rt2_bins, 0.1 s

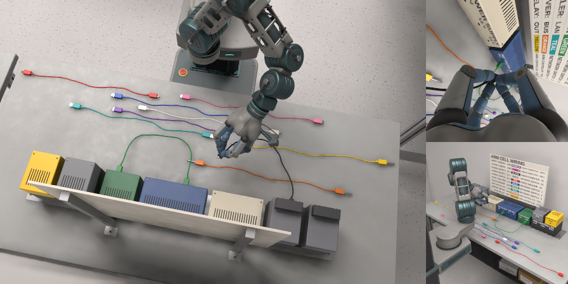R 565 134 157, 56 -43 -71, -3 -86 50, 9, tips 0 -20 156, 9 0 151, 0 8 151, -19 0 156. Base. Camera 927 152 1248, -33 -5 -94, -17 98 1

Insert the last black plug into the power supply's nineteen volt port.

0 131 142 121 129 127 142 255 128 128 128 128 128 128 128 128 128 128 128 128 128 128 128
